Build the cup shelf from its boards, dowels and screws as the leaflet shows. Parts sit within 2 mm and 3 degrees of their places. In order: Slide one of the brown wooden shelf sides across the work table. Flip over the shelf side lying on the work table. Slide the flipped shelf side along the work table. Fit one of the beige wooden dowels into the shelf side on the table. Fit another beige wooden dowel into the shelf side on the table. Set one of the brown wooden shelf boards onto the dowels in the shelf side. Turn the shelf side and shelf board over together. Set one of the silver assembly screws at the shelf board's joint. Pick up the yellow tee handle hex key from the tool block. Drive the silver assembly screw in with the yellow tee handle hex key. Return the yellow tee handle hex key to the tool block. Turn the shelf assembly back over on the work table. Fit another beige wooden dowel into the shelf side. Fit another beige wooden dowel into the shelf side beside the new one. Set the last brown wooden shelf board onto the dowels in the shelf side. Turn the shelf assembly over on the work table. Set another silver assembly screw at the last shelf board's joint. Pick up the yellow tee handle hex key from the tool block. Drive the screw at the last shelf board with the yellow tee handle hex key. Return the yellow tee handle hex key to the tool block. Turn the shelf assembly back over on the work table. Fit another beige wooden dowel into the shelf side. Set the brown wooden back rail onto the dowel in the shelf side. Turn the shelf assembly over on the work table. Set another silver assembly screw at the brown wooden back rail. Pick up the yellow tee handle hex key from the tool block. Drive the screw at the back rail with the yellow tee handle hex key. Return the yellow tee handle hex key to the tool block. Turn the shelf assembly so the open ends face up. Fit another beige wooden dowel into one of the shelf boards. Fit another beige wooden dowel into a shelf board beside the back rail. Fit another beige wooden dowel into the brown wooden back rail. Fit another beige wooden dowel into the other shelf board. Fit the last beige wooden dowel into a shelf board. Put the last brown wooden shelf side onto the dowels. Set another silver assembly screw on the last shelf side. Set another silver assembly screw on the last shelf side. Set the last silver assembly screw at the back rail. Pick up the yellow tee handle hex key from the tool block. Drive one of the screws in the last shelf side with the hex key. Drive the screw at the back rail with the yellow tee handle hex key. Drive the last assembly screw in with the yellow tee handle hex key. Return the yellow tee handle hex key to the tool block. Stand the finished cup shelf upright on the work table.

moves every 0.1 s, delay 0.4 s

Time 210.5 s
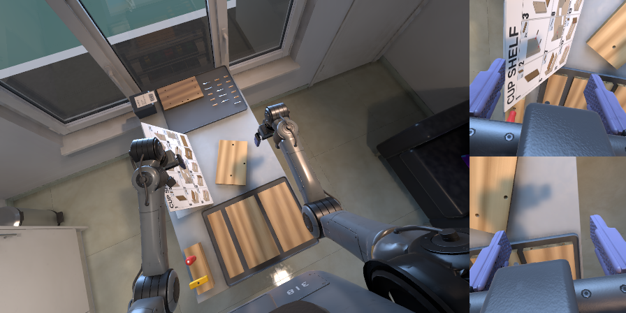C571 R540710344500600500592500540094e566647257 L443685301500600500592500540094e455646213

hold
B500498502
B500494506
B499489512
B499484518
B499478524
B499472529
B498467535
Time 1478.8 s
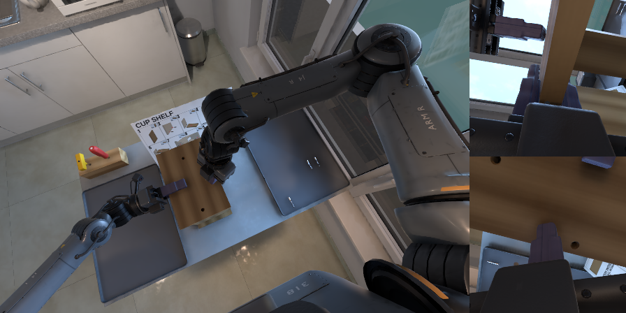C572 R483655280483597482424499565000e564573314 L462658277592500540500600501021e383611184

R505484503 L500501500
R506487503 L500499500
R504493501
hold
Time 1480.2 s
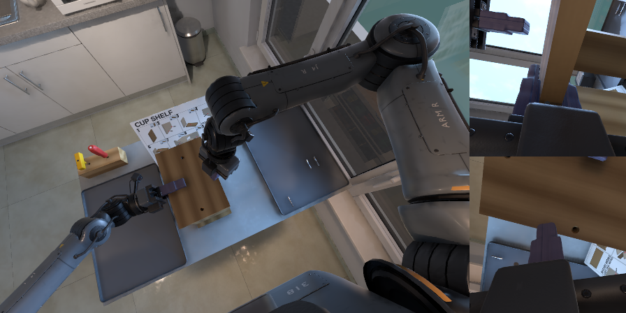C571 R487652286483597481424499565000e568572320 L463661283592500540500600500021e384614190

R507495501501505497526
R511494501501508496500e503488500
R513495502501511495500e502484499
R515497504500513494500e504483499
R516500504499514494500
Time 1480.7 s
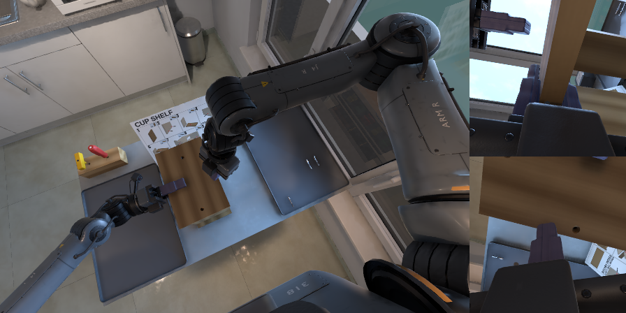C571 R487652286483597482425500566000e568571320 L463661283592500540500600500021e384614190

R514504504499515494500
R511507504499514495500
R511510505498514496500e509512501
R510512506497515496500
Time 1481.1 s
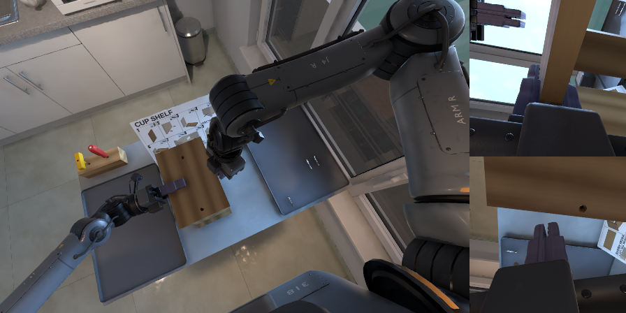C571 R493649287488598485437504578011e569564320 L463661283592500540500600500021e384614190

R509514505497516496500
R509516505497516496500
R509518505497515496500
R509518505497514496500
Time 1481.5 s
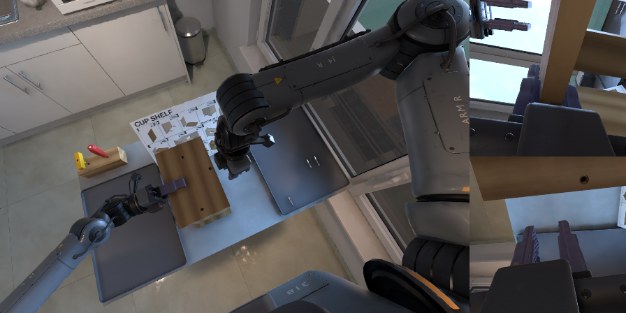C571 R502642291492599485457510590026e576557321 L466652285592500539500600500021e386605193

R509520505497515497500
R510522504497516496500
R511523503496516496500
R511524503496516496500
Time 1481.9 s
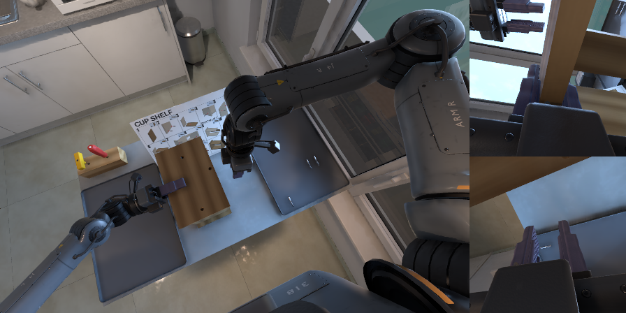C571 R506649293494598482481517597026e579563321 L466652285592500539500600500021e386605193

R513525502497515496500
R513525501498514495500e507511498
R515526501497514495500
R516528500497515495500
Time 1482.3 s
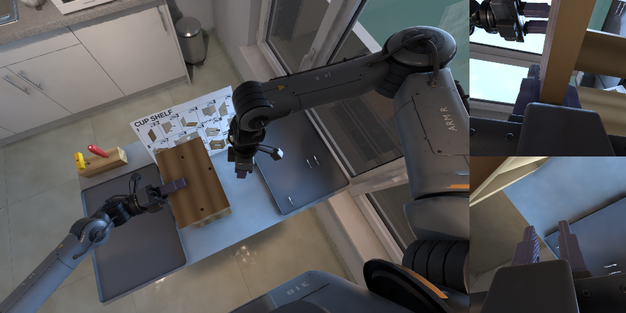C571 R510659295495597478506523597026e583569320 L466652285592500539500600500021e386605193

R518529499497515494500
R519530498498514494500
R522530496498514494500
R525532494498515493500
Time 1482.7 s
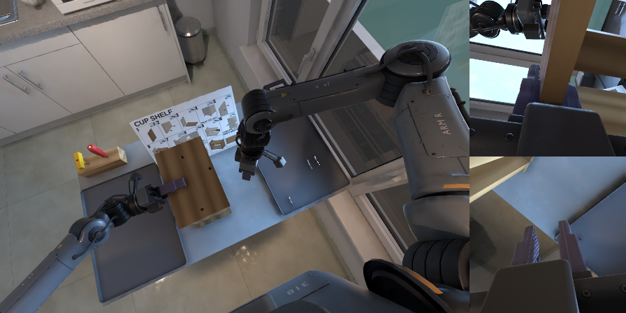C571 R516670295497596474529526592026e586575319 L466651285592500539500600500021e386604192

R528533493498515492500e510515493
R530534492498514492500
R530533492498513492500
R530531491498513492500
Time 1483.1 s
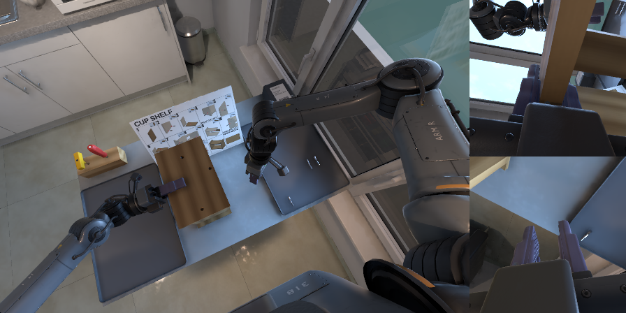C571 R525683294499595470552526582026e591582317 L466651285592500539500600500021e386604192

R531529491499513491500
R535530489499512491500
R536529486500511491500e508512491
R537527484500510491500
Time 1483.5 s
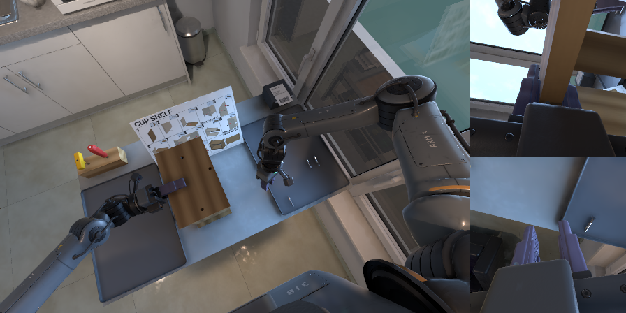C571 R538698291504594467571521567026e595590313 L466652285592500539500600500021e386605193

R534524486499509491500
R530522488499508492500
R522521493500506495500
R515521496500503497500
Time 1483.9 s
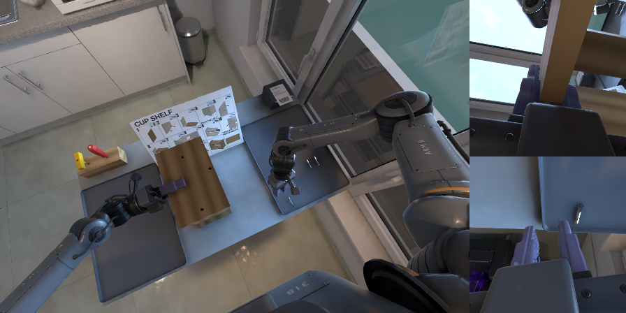C571 R553712285511593464585511552026e599596309 L466652285592500539500600500021e386604193

R507517498500501499500
R501512500
R500507501
R499504501
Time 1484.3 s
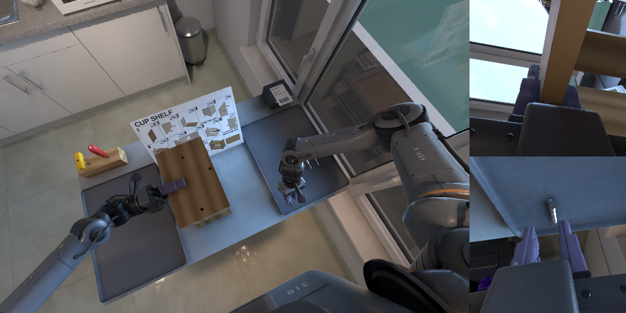C571 R563731279517590461591501542026e598611304 L463661283592500540500600500021e384613190

R500502500
hold
hold
hold
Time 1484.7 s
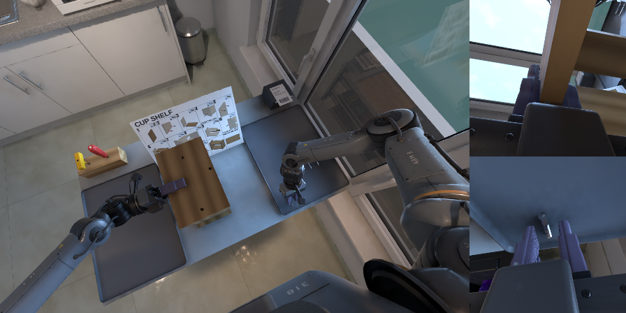C571 R565737278517590461591500541026e597614303 L463661283592500540500600500021e384613190

hold
R500499500
R500498500
hold
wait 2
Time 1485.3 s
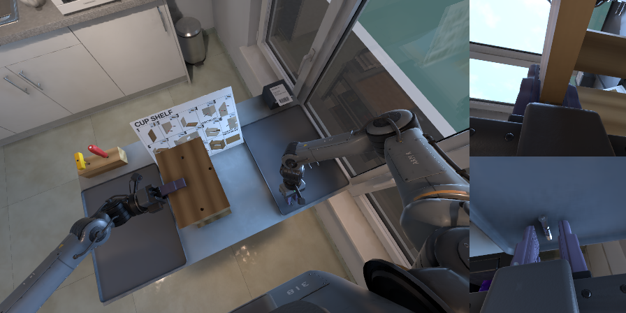C571 R565738278517590461591500541026e596615303 L463661283592500540500600500021e384613190

hold
R499501501
R498502501
R498503501501500500500
hold
R500502500
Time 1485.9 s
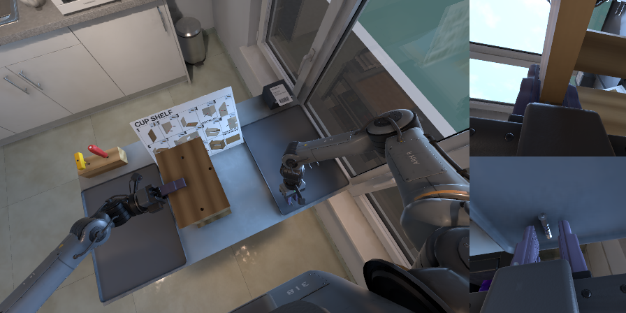C571 R565737278517590461591500541026e597614303 L463661283592500540500600500021e384613190

hold
R499501500
hold
R500501500
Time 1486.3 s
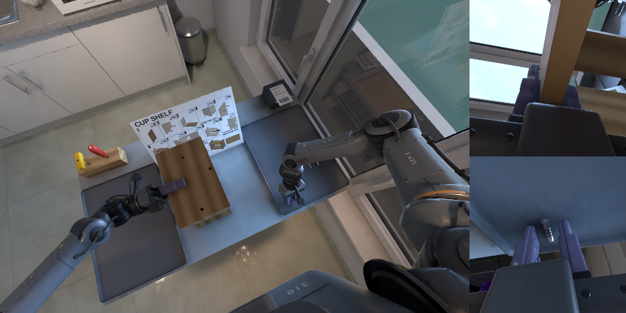C571 R565738279517591461591500541026e596615303 L463661283592500540500600500021e384613190

hold
R500501500
hold
R500500500 L500500500500500500500
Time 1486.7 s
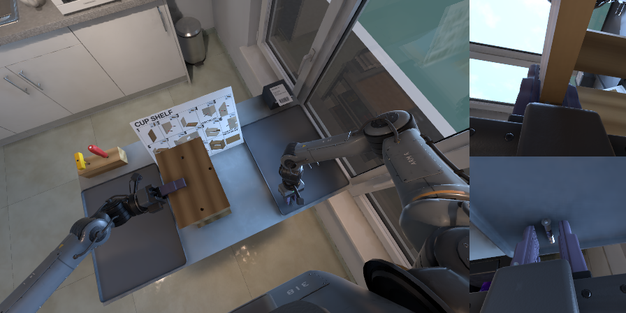C571 R564739279517591462591500541026e596615303 L463661283592500540500600500021e384613190

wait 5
R500500500500500500494
hold
hold
hold
hold
R500500500500501500494
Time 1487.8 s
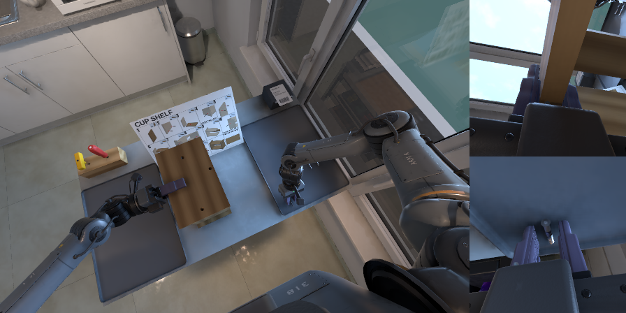C571 R564739279517591462591500541026e596616302 L463661283592500540500600500021e384613190

hold
R500500500500500500495
hold
R500500500500500500497
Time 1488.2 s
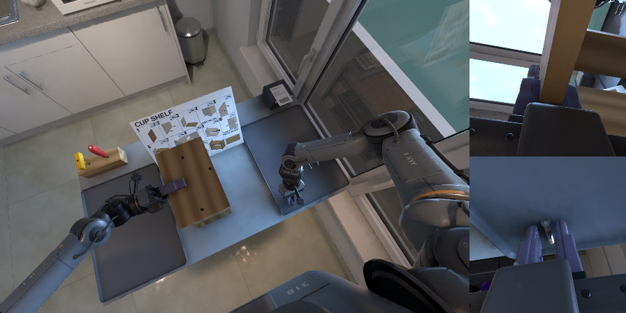C571 R564739279517591461591500541014e596616302 L463661283592500540500600500021e384613190

hold
R500500500
hold
R500500500500500500497
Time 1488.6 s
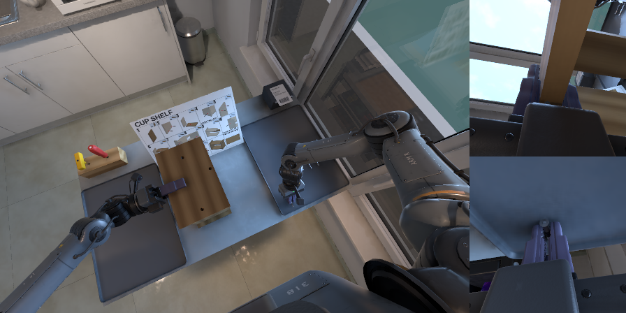C571 R565739279517591461591500540006e596616302 L463661283592500540500600500021e384613190

R500500500500500500504
hold
hold
hold
hold
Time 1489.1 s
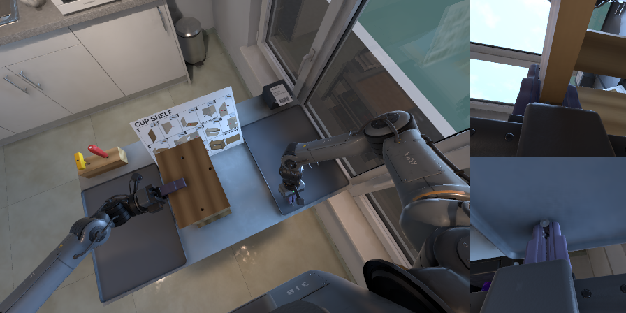C571 R565739279517591461591500540005e596616302 L463661283592500540500600500021e384613190

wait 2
R500496500
R500491501
R497484503500499501500
R493478505500499502500
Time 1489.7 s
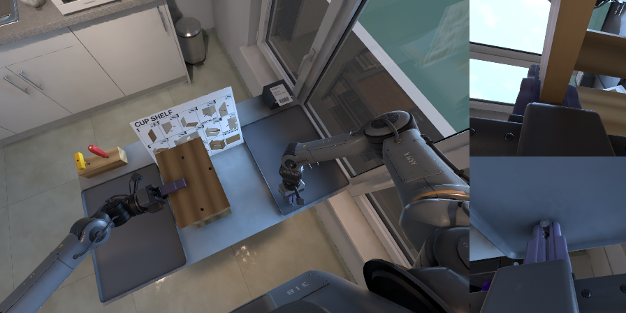C571 R565739279517591461591500540006e596616302 L463661283592500540500600500021e384613190

R485475512501498504500
R478474519502496507500
R471474524503495508500
R468474526503495509500e497483509
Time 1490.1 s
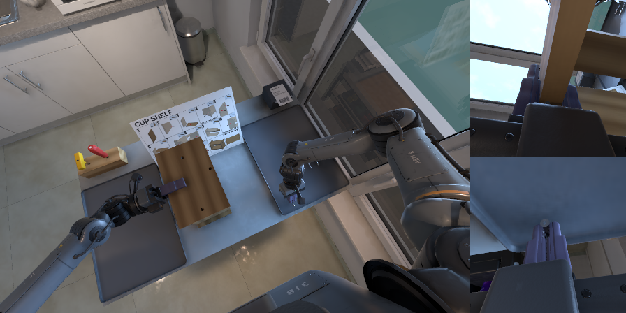C571 R564735279517591462591501541006e598613303 L463661283592500540500600500021e384613190

R467472525503494510500
R468470523503494510500
R470469520503493510500
R471468519504493510500
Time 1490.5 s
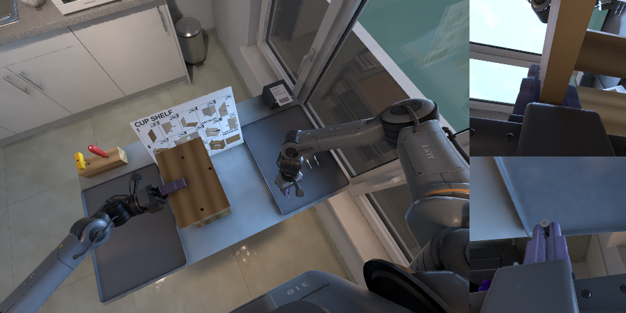C571 R555723287510593466589507546006e600606306 L463661283592500540500600500021e384613190

R471469517504493509500
R471469516503492509500
R472467514503491510500e499484506
R473465513504491511500
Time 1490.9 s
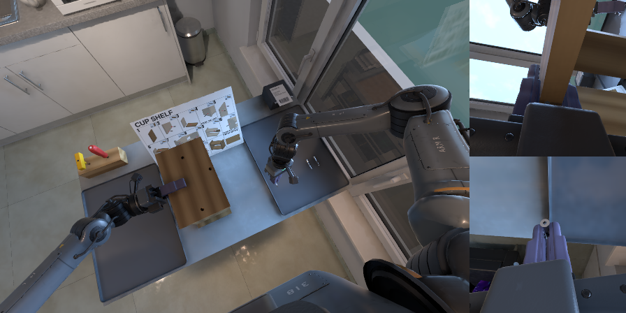C571 R541710297499596471582518555006e600599309 L463661283592500540500600500021e384614190

R472464510504490511500
R470463509504489511500
R470463507504488511500
R472463505504488511500e499485503
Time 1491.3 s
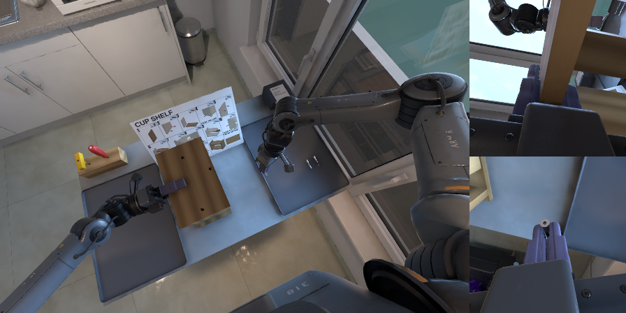C571 R528696304488596475571526566006e600593311 L463661283592500540500600500021e384614190

R474465503504488511500
R476468503504487511500
R477470501504487511500
R477472500504488511500
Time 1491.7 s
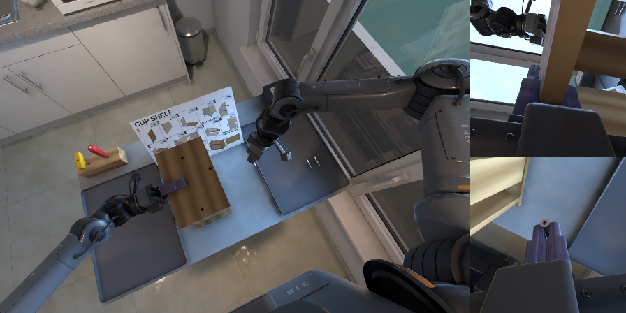C571 R515679308475594478554532578006e600586313 L463661283592500540500600500021e383613190

R478474498503488511500
R478475497503488511500e498492502
R479477496503488511500
R479479496503488511500
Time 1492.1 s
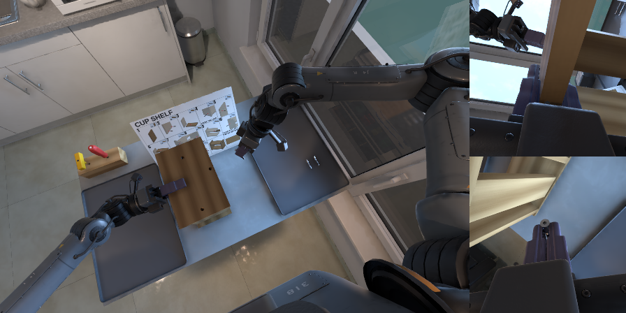C571 R504664309464591478531534589006e600582314 L463661283592500540500600500021e384614190

R480480496503488511500
R480482496503488511500
R480484496503489512500
R480486496503489513500
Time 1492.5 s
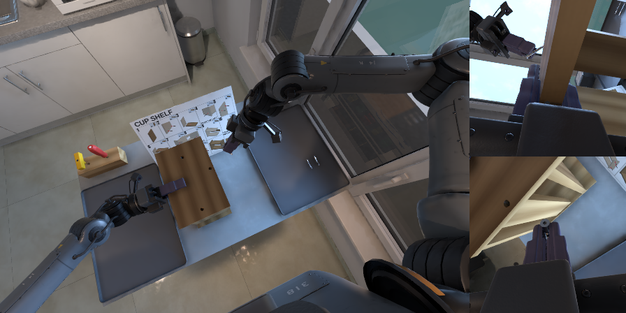C571 R498644310453585476509532594006e602569316 L466652285592500539500600500021e386605193

R480488497503489513500
R481490497502490513500
R482493498502491513500
R482496499502492514500
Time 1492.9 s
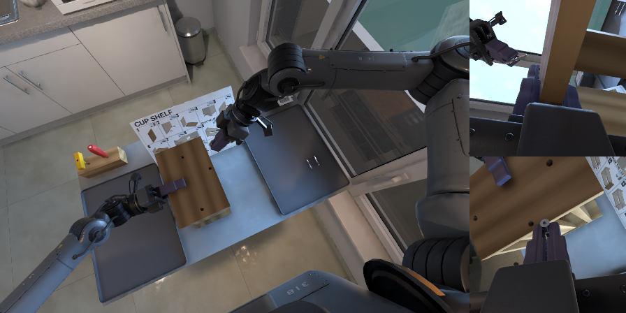C571 R489636308444577470487527595006e600569316 L466652285592500539500600500021e386605193

R482498501502493515500e496509500
R483501501502494515500
R484505503502495515500
R484508502502496514500
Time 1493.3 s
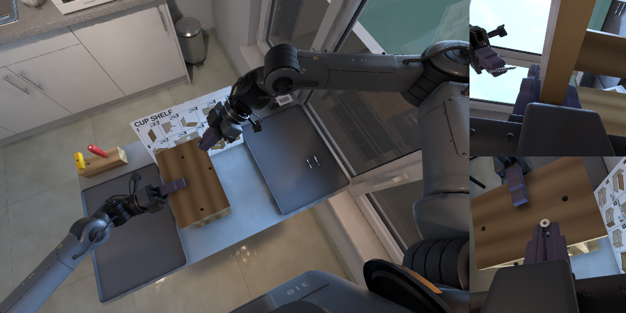C571 R480631307435567464467518593006e598572317 L466652285592500539500600500021e386605193

R484510499501498510500
R483511497501499507500
R484511495
R487511495
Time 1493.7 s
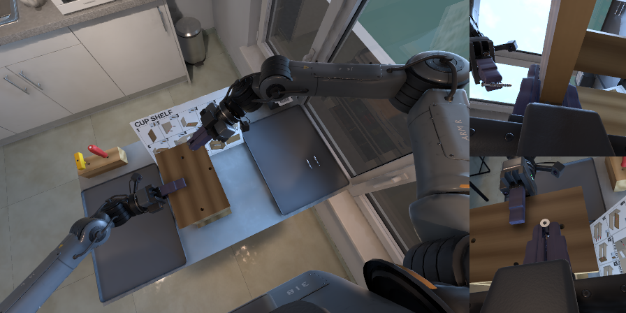C571 R469641306426552458454506589006e593586315 L463661283592500540500600500021e383613190

R493510496
R498508498
R499506500
R499504500
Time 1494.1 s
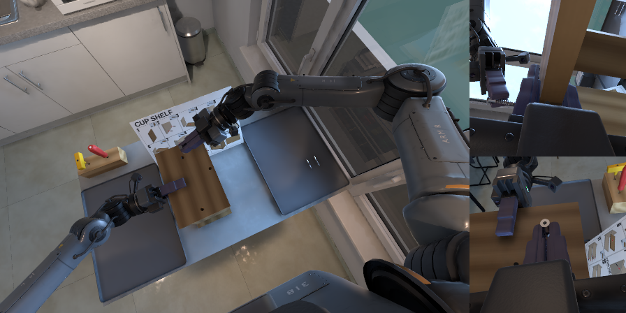C571 R462646305421544456451499587006e588593315 L463661283592500540500600500021e384613190

R500502500
hold
hold
hold
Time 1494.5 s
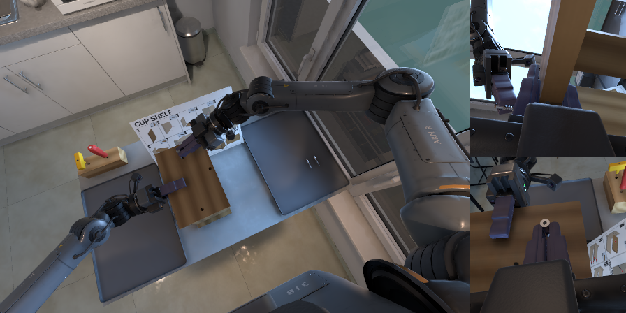C571 R460649303421544457451499587006e586595315 L463661283592500540500600500021e383613190

R500501500
R500502500499500499500
R500503499499500498500
R500503500500500498500
R500502500
R500501500500500499500
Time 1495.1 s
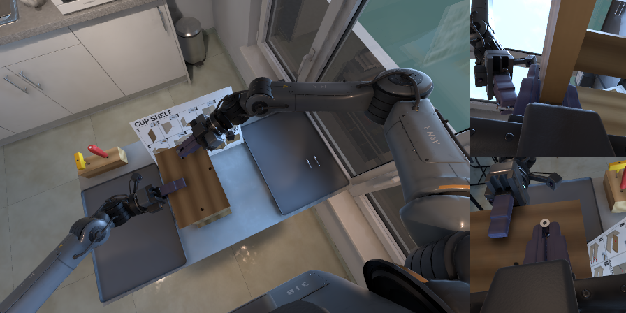C571 R460650303421544457452499587006e585595315 L463661283592500540500600500021e383613190

R500501499
R500502500
hold
R500502500
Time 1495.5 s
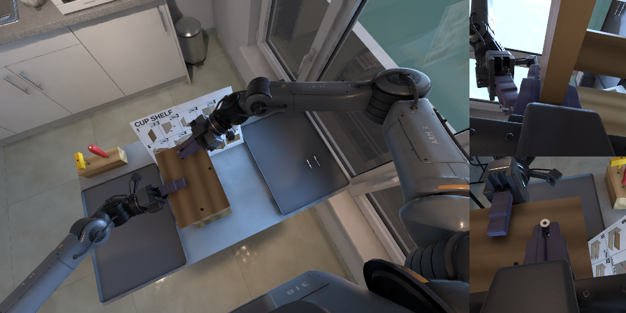C571 R460651303422546456452501587006e585595315 L463661283592500540500600500021e383613190

R500502499
R500503499
R500502500
R500502500
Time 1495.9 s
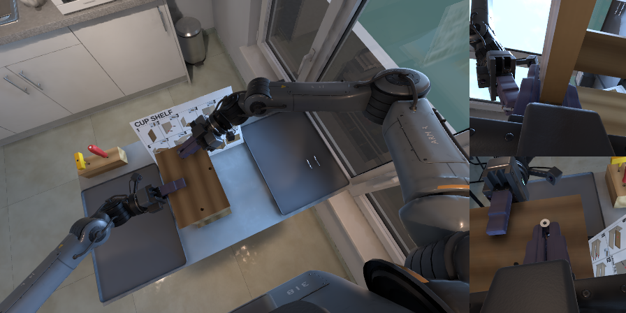C571 R460652303423546456452502587006e584595315 L463661283592500540500600500021e383613190

R500502500
R500503500
R500504500
hold
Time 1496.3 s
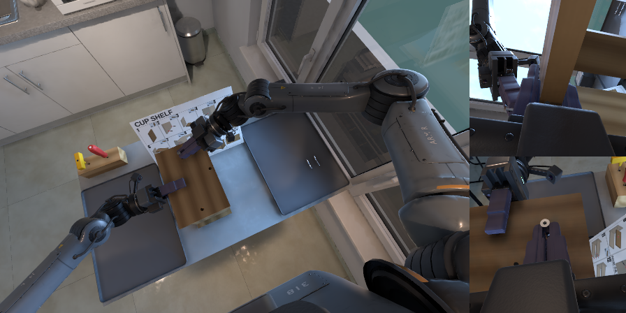C571 R460653303423546456452501587006e584596315 L463661283592500540500600500021e383613190

R500502500
R500503500
hold
R500502500
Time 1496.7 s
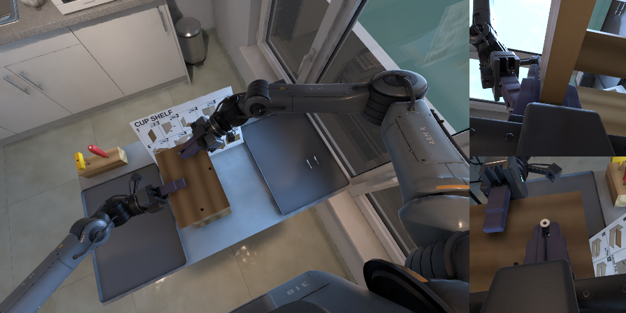C571 R460654303423546456452501587006e584596315 L463661283592500540500600500021e383613190

hold
hold
hold
R500500500500500500521
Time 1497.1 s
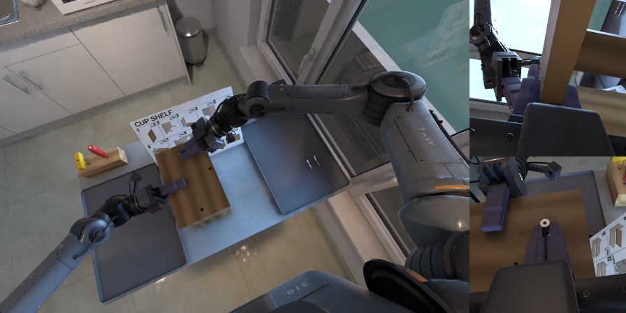C571 R460655303423546456452501588006e584597315 L463661283592500540500600500021e383613190

hold
hold
hold
hold
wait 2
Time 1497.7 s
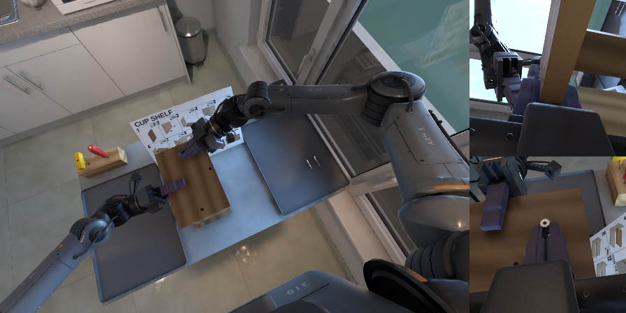C571 R460655303423546456452501587010e584597315 L463661283592500540500600500021e383613190

hold
R501500500
R502499501
R506496504
R511492507
R518489510e515488500
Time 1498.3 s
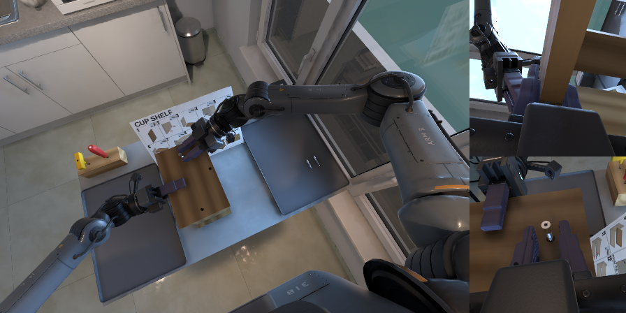C571 R460655303423546456452501587027e584597315 L463661283592500540500600500021e383613190

R523489513500501499500
R527495519500503497500
R531503525499505494500
R534510527498507492500
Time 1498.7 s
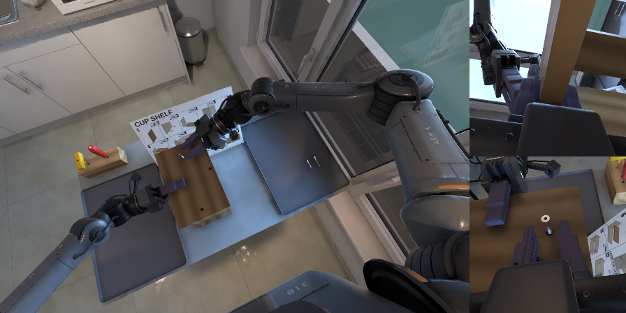C571 R463653306423546457452501588027e586595315 L463661283592500540500600500021e383613190

R533513526498508491500
R534515525498509490500
R537516525498510490500e517491495
R539517525497510490500
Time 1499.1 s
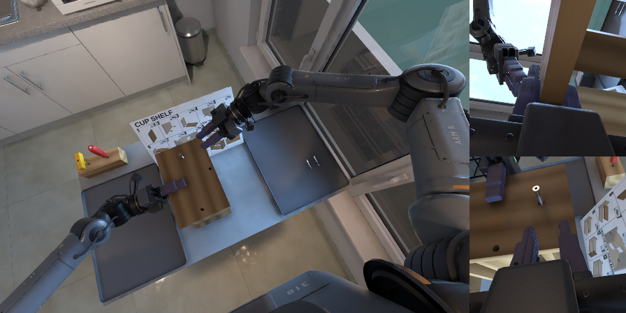C571 R476652315423551461457505590027e596591313 L463661283592500540500600500021e384613190

R538517524497510490500
R539518522496511490500
R540519520496511490500
R541519518495511489500
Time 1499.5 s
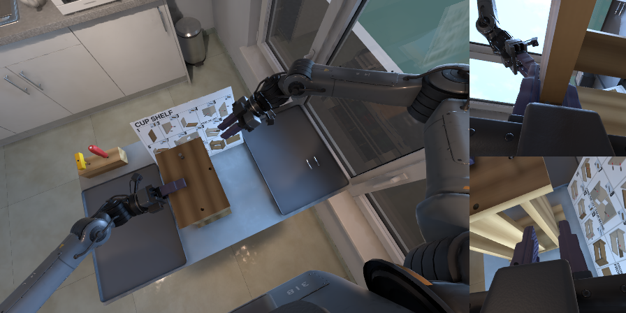C571 R493659326427561470472514595027e604588311 L463662283592500540500600500021e384614190

R541518515495511489500
R541518513494512489500
R540520512494512489500e508496496
R530516509496509492500
